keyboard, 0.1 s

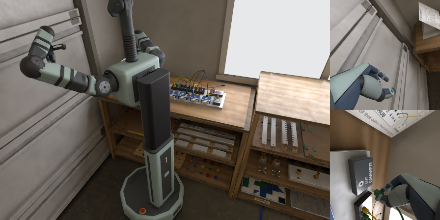R -44 862 1693, 64 73 -24, 22 13 97, 1, tips 15 30 105, 13 50 106, 6 38 53, -8 36 46. L -642 494 1147, 0 100 0, 49 0 -87, 11, tips 13 -23 105, 13 -56 105, 5 -36 62, -8 -34 55. Base. Camera 996, -2 58 81, 100 3 0

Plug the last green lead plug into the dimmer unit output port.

R> d1 f10 w1 i1 e1 x1 thumb -1 0 0 L> x1
